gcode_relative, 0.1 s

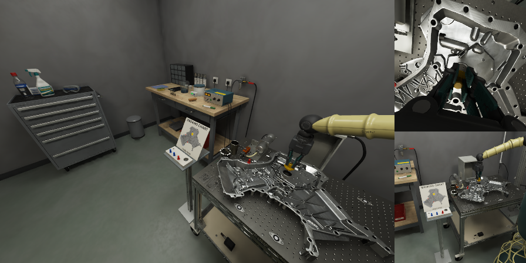R 698 -450 110, 0 1 -100, -66 -75 0, 16. Base. Camera 139 6 617, 85 8 -52, 9 -100 0

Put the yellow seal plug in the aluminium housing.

G91 G1 X0.2 Y-0.5 Z-6.1 A0.0 B0.0 C0.0 S0.0
